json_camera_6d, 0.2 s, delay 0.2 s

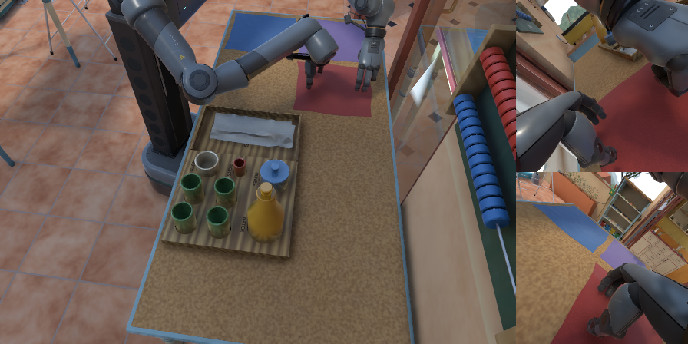R 174 -317 1221, -1 58 81, 14 -80 58, 51, tips 17 13 124, 27 80 124, 6 81 125, -13 40 67. L 337 -301 1196, 0 59 80, 14 -80 59, 52, tips 17 -12 123, 27 -81 125, 6 -81 125, -13 -40 67. Base. Camera 836, 0 -59 -81
{"right": {"position": [0.174, -0.317, 1.221], "rotation": [-0.990, -0.122, 0.073, 0.142, -0.804, 0.577], "gripper": 0.051, "thumb": [0.017, 0.013, 0.124], "index": [0.027, 0.080, 0.124], "middle": [0.006, 0.081, 0.125], "ring": [-0.013, 0.040, 0.067]}, "left": {"position": [0.337, -0.301, 1.196], "rotation": [-0.991, -0.111, 0.080, 0.136, -0.797, 0.588], "gripper": 0.052, "thumb": [0.017, -0.012, 0.123], "index": [0.027, -0.081, 0.125], "middle": [0.006, -0.081, 0.125], "ring": [-0.013, -0.040, 0.067]}, "base": [0.000, 0.000, 0.000]}

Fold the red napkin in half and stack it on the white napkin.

{"right": {"position": [0.174, -0.310, 1.232], "rotation": [-0.990, -0.121, 0.074, 0.142, -0.805, 0.577], "gripper": 0.051, "thumb": [0.017, 0.013, 0.124], "index": [0.027, 0.081, 0.124], "middle": [0.006, 0.081, 0.125], "ring": [-0.013, 0.040, 0.067]}, "left": {"position": [0.337, -0.290, 1.212], "rotation": [-0.991, -0.110, 0.081, 0.136, -0.798, 0.587], "gripper": 0.052, "thumb": [0.017, -0.012, 0.123], "index": [0.026, -0.081, 0.125], "middle": [0.006, -0.080, 0.125], "ring": [-0.013, -0.040, 0.067]}, "base": [0.000, 0.000, 0.000]}
